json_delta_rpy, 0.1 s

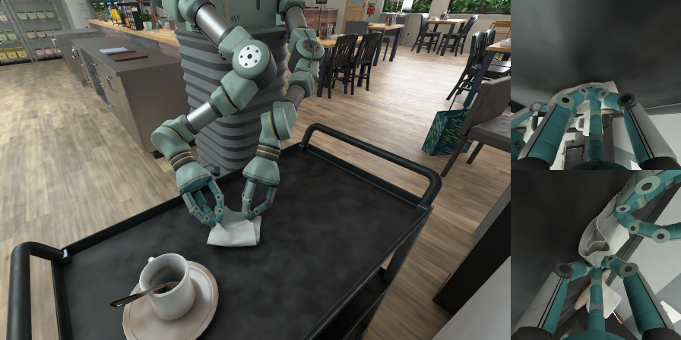R 459 -381 836, 77 0 -64, 63 -13 77, 1, tips 0 -6 148, 9 6 148, -7 6 148. L 492 -296 824, 22 -56 -80, 66 69 -30, 0, tips 0 4 146, 4 -5 147, -6 -4 146. Camera 862 -554 1279, -65 49 -57, 62 79 -2

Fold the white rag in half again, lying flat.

{"right": {"position": {"x": -1.0, "y": -1.2, "z": -0.5}, "grip": 0.27}, "left": {"grip": 0.25}}
